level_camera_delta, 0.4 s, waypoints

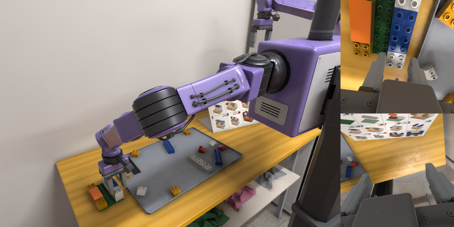R 470 165 1190, 0 100 0, 88 0 47, 94. L -204 581 605, 0 100 0, 78 0 62, 41. Base. Camera 640, -1 43 90, 100 2 0

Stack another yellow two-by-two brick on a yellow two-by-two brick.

R501500500500500500500 L572480613500505499500 B500500500
